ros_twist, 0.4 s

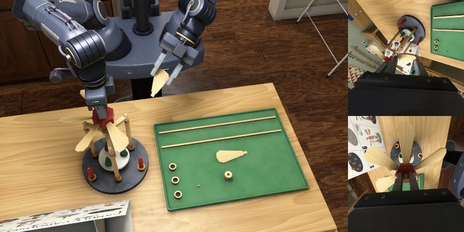R 559 -166 297, 1 1 -100, -100 0 -1, 17. L 437 15 270, 47 -61 -63, 40 79 -46, 45. Base. Camera 1182 -77 1082, -59 10 -80, 16 99 1

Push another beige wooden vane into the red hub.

right_twist: {linear: {x: 0.000, y: 0.000, z: 0.000}, angular: {x: 0.00, y: 0.00, z: 0.00}}
right_gripper: {position: 0.000}
left_twist: {linear: {x: 0.014, y: -0.162, z: 0.016}, angular: {x: -0.18, y: 0.08, z: -0.24}}
left_gripper: {position: 0.035}
cmd_vel: {linear: {x: 0.000, y: 0.000}, angular: {z: 0.000}}
